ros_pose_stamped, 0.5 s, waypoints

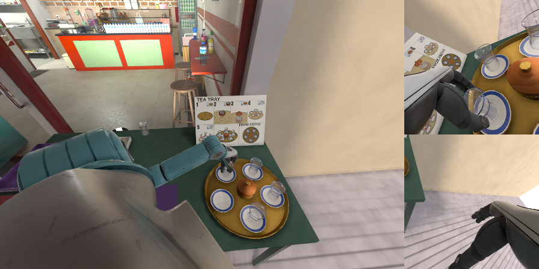R 383 -277 211, 0 0 -100, 100 0 0, 96, tips 15 -12 123, 21 106 124, 4 106 125. L 445 328 88, 0 0 -100, -99 -14 0, 64, tips 15 -7 124, 22 -86 126, 4 -86 126. Base. Head 52 42. Camera 85 66 672, 46 59 -67, 79 -62 0
right_pose: {position: {x: 0.3829, y: -0.2767, z: 0.2107}, orientation: {x: 0.707, y: 0.707, z: 0.000, w: 0.000}}
right_gripper: {position: 0.0960}
right_thumb: {thumb_x: 0.0150, thumb_y: -0.0119, thumb_z: 0.1231}
right_index: {index_x: 0.0212, index_y: 0.1056, index_z: 0.1243}
right_middle: {middle_x: 0.0040, middle_y: 0.1061, middle_z: 0.1253}
left_pose: {position: {x: 0.4452, y: 0.3280, z: 0.0876}, orientation: {x: 0.754, y: -0.657, z: 0.001, w: 0.001}}
left_gripper: {position: 0.0640}
left_thumb: {thumb_x: 0.0150, thumb_y: -0.0069, thumb_z: 0.1244}
left_index: {index_x: 0.0217, index_y: -0.0855, index_z: 0.1256}
left_middle: {middle_x: 0.0040, middle_y: -0.0864, middle_z: 0.1257}
base: {forward: 0.0000, left: 0.0000, turn_left: 0.000}
head: {pan: 0.908, tilt: 0.733}

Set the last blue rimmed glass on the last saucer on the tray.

left_gripper: {position: 0.0780}
left_thumb: {thumb_x: 0.0150, thumb_y: 0.0001, thumb_z: 0.1244}
left_index: {index_x: 0.0207, index_y: -0.0935, index_z: 0.1256}
left_middle: {middle_x: 0.0040, middle_y: -0.0934, middle_z: 0.1257}
